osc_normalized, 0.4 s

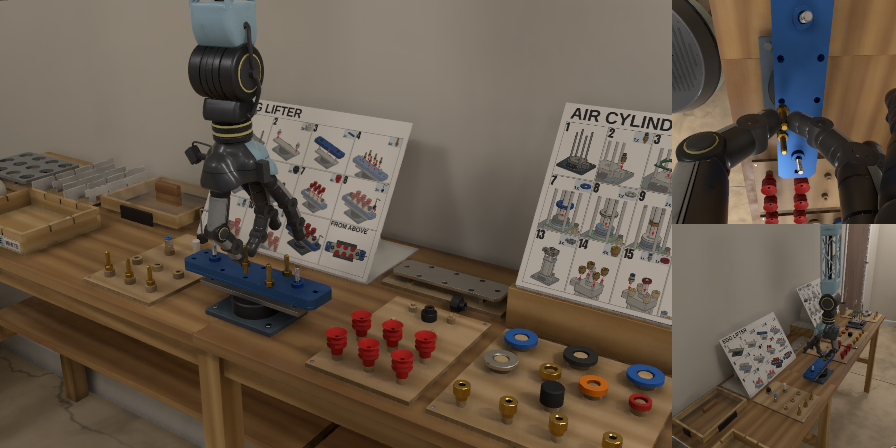R 585 -2 910, 5 -1 -100, 99 -12 6, 3, tips 0 -14 175, 30 101 174, 0 12 178, -30 95 176. Base. Camera -279 -722 1381, 79 50 -36, 53 -85 -1

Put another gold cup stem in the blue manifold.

[0.003, 0.009, -0.020, -0.002, -0.013, 0.000, 1.00, 0.000, 0.000, 0.000, 0.000, 0.000, 0.000, 0.000, 0.000, 0.000, 0.000, 0.000, 0.000, 0.000, 0.000, 0.000]
